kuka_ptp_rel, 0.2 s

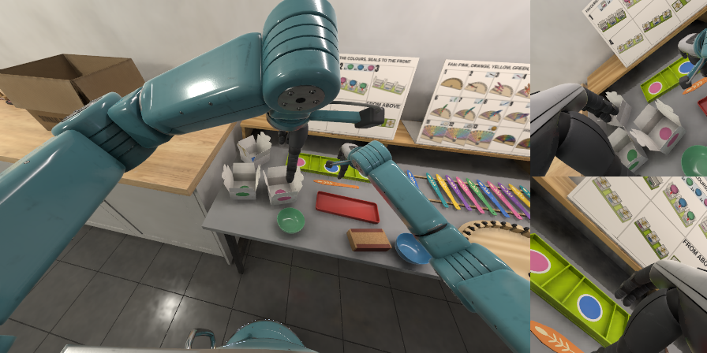R joints 44 29 -33 94 8 -72 46, 633 -263 909, 23 -5 -97, 94 -23 24, 73, tips 15 3 125, 21 91 125, 4 90 125. L joints 97 4 -68 107 56 -115 88, 436 -38 1119, 0 0 -100, -100 0 0, 96, tips 15 12 123, 21 -106 124, 4 -106 125. Torso joints 305. Base. Head 2 47. Camera 149 2 1360, 68 2 -73, 3 -100 0

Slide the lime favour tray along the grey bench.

R: PTP_REL {A1 0.41, A2 -0.50, A3 -0.25, A4 -0.24, A5 -0.16, A6 -0.20, A7 -0.38}
R: GRIP(72.8)
